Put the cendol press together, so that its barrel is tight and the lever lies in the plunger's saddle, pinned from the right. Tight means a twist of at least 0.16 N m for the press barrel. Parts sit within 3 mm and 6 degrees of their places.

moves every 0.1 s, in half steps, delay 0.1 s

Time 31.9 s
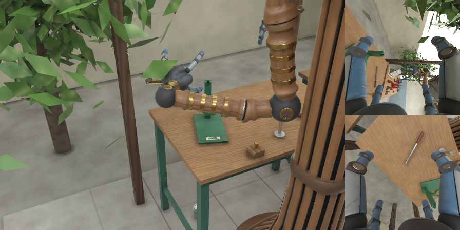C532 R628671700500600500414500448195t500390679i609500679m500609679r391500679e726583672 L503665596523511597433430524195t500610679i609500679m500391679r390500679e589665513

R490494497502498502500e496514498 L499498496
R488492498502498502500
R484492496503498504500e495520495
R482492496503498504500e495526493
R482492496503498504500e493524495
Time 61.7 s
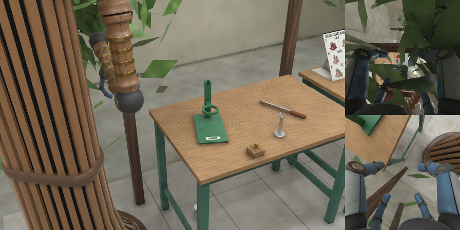C532 R428709637526596511405528488122t500424679i566500679m500566679r434500679e451666537 L339675656583511554468429563110t500565679i565500679m500436679r435500679e319653523

Rt500506500i499500500m500499500r501500500
Rt500507499i486500498m500486498r514500498 L500500498
R500504498t500502500i499500500m500499500r501500500 L500504498
R500510498t500504499i495500499m500496499r505500499e502510498 L500510498e496510499
R502516498t500502500i506500500m500506500r495500500e502520498 L502516498e496518498
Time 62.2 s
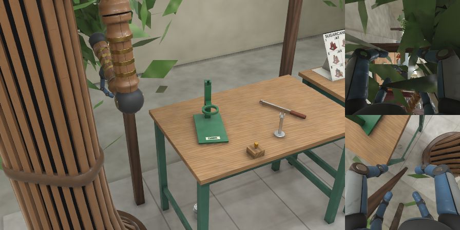C532 R428710637526596511405528488101t500436679i557500678m500557678r443500678e451666537 L339676656583511555468429563110t500565679i565500679m500436679r435500679e319653523

R502522498m500504500e500526500 L502520498e500524498
R500528498e500530500 L500526498e500530500
R500534498e500536500 L500534498e500536500
R500540498e500540498 L502540498e500540500
R500544498e500540498 L502544498e500542500
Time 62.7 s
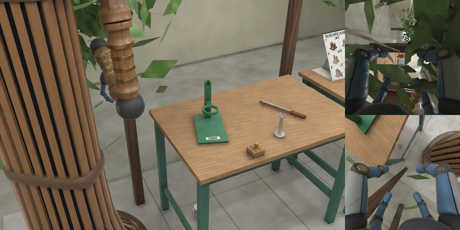C532 R428717637526596511405528488105t500437679i562500678m500562679r439500678e452673537 L339683656583511554468429563110t500565679i565500679m500436679r435500679e319660523

R500550498e500540498 L500548498e500542502
R502546498e500540498 L500546498e500542502
R502542498e500540498 L500542498e500540500
R500538498e500540500 L500538498e500540500
R500538498e500540500 L500538498e500540500
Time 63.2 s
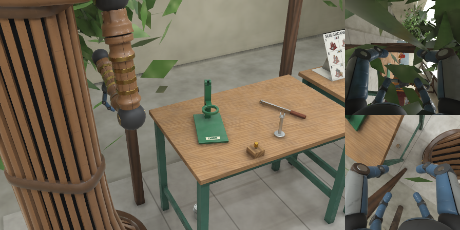C532 R428730636526596511405528488105t500438679i562500678m500562679r439500678e452685536 L339696656583510554468429563110t500565679i565500679m500436679r435500679e319672523

R500538500e500540500 L500538498e500540500
R500540500e500540500 L502540498e500540500
R500538498e500540500 L502538498e500540500
R502538498e502540498 L500538498e500540500
R502538498e502540500 L500538498e500540500
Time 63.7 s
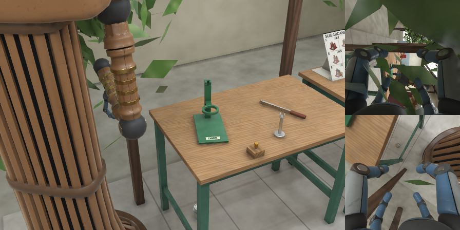C532 R428741637526596511405528488105t500438679i562500678m500562679r439500678e451696537 L339708656583510554468429563110t500565679i565500679m500436679r435500679e319683523

R500540498e500540500 L500540498e500540500
R500540498e500540500 L500538498e500540500
R500538498e500540500 L500536498e500540500
R500536498e500540500 L502536498e500540500
R500540498e500540500 L502540498e500540500
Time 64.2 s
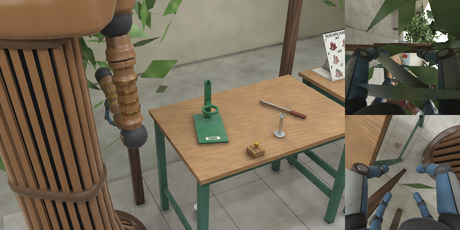C532 R428753636526596511405528488105t500438679i562500678m500562679r439500678e452707536 L339719656583510554468429563110t500565679i565500679m500436679r435500679e319694523

R500540500e500540500 L500540498e500540500
R500538500e500540500 L500538498e500540500
R502536498e500540500 L500538498e500540500
R502540498e500540498 L500540498e500540500
R500542498e500540498 L500540498e500540500
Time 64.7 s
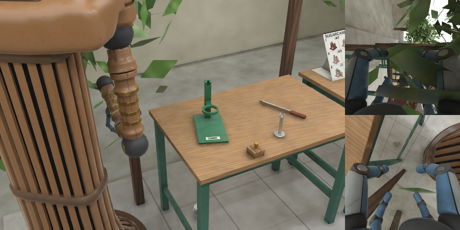C532 R428764637526596511405528488105t500438679i562500678m500562679r439500678e452719537 L339730656583510554468429563110t500565679i565500679m500436679r435500679e319705523

R500538498e500540500 L502538500e500540500
R500540498e500540500 L502540500e500540500
R500538500e500540500 L500538498e500540500
R500540498e500540500 L500538498e500540500
R500538498e500540500 L500538498e500540500
